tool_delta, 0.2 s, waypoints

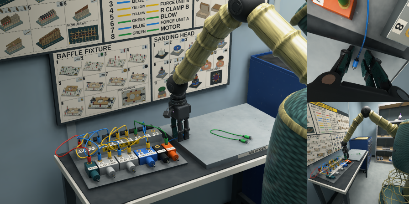R 98 889 1653, 7 100 3, -47 1 88, 32. Base. Camera 931, -1 41 91, 100 2 0

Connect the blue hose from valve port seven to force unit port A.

R501499503500500500497 B500500500
